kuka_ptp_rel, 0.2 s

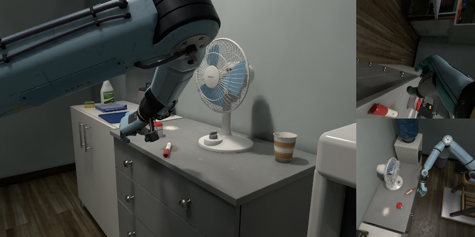R joints 34 67 68 111 -14 25 -139, 743 216 206, 48 53 -70, -79 61 -8, 32, tips 15 14 124, 15 79 125, 6 44 74, -10 40 66, -21 39 59. Torso joints 580. Camera 340 -593 477, 57 80 -22, 81 -58 -1

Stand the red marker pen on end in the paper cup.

PTP_REL {A1 2.63, A2 1.62, A3 0.50, A4 -4.27, A5 1.22, A6 5.96, A7 -2.20}
GRIP(32.2)
